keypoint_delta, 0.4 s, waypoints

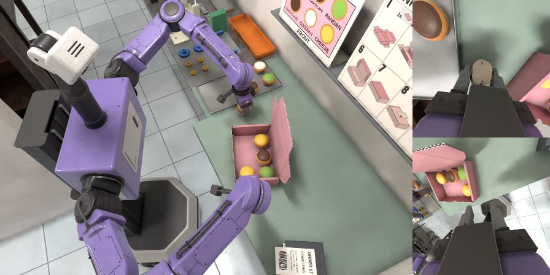R 65 837 313, 6 92 38, 4 37 -93, 40. L 76 978 726, 8 100 3, 29 1 -96, 45. Base. Camera 1018, -7 85 52, 100 8 0

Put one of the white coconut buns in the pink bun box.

R500500500500501500500501500 L556519518364465456361466446 B500500500
